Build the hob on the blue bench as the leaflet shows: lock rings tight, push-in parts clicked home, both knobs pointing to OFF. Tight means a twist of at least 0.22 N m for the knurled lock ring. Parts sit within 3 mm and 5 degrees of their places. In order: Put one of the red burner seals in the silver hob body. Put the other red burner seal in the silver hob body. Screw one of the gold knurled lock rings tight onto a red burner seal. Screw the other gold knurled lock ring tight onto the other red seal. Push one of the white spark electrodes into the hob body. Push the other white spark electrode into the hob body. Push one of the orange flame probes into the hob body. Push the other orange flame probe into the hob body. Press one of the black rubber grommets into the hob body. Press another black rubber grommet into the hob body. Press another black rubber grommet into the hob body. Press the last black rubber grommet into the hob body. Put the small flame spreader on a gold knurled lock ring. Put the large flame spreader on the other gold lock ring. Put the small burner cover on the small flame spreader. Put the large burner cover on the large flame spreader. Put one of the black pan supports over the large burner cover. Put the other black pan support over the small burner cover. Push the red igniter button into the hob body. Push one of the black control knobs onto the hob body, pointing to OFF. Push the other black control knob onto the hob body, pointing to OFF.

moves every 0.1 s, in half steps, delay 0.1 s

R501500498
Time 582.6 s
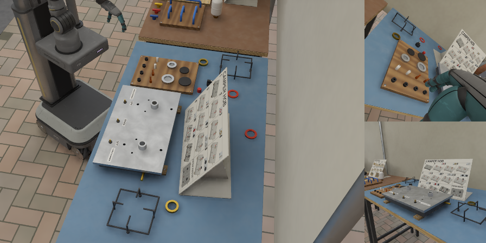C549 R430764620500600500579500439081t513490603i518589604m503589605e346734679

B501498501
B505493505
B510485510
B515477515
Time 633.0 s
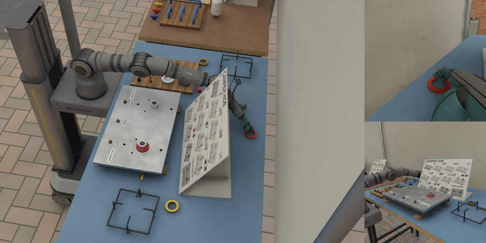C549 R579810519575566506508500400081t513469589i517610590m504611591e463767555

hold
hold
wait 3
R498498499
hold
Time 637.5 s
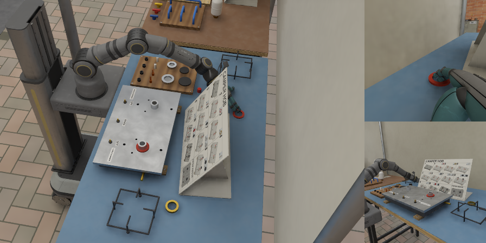C549 R568811552575566506508499400081t513469589i517610590m504611591e459748571

R490500531m497497501
R491500526
R494500521
R495502516m498498501
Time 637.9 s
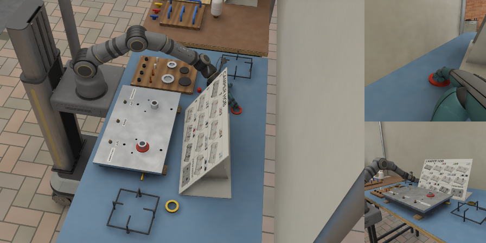C549 R566811557575566506508499400081t513469589i517610590m503610591e458747573

hold
hold
hold
R501494498
R501486498
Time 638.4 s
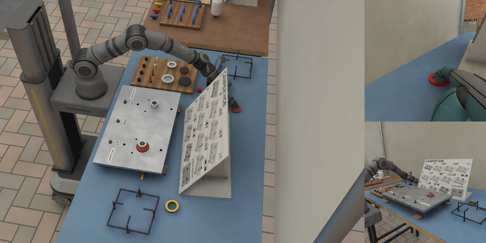C549 R566811558575566506509499400081t513469589i517610590m503610591e458746574

R501474496
R501464496m500501500
R501466496m502502499
R501474496
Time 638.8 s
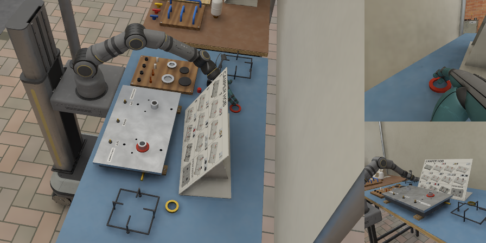C549 R566805557575566506508500400081t513469589i517610590m503610591e456744573

hold
hold
R500498500
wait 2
Rt500500501i500499501m500499501
Rt500504504i498495505m500487505
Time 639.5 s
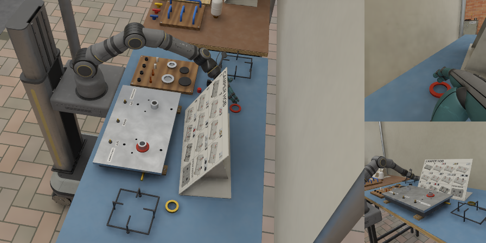C549 R566804557575566506508500400081t513469589i517610590m503610591e456744573

Rt502510509i497487510m500450502
Rt501516512i496482512m501433482
Rt501516510i497484509m502445468
Rt500512506
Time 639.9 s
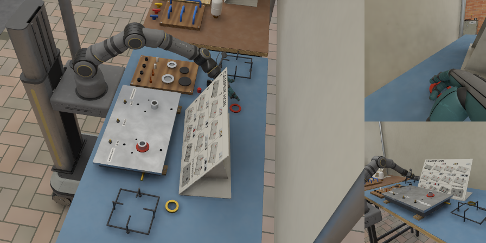C549 R566804557575566506508500400073t514483601i514594602m504545579e456744573

Rt499506502
Rt499503501m500498495
Rm500499497
hold
hold
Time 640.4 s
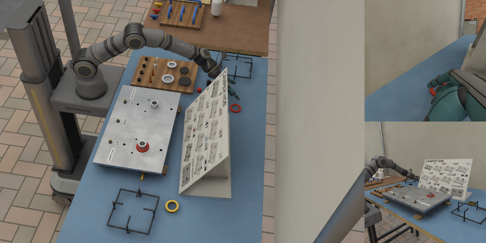C549 R566804557575566506508500400061t513490603i513589603m505537563e456744573

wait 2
R500498497499498502500t500501501i500498501
R498498493496494505500t500503501i500496501
R498498490494488511500i500496501
R496498486492482516500t500503501i500495501
R496496483489478520500i500495501
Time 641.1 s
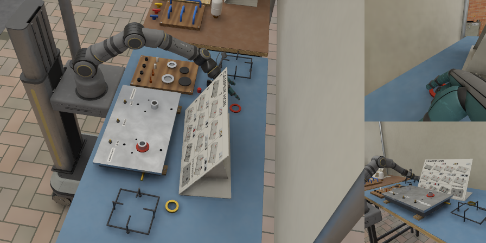C549 R566804556572569508513497401056t513492604i513585605m505537563e455743571

R497494482488476521500t500506502i500491502m500500498
R497496482487476523500t500504500i500496498m500500499
R497496482488476524500t500504499i500496494
R496498483488476524500t500502497m500500501
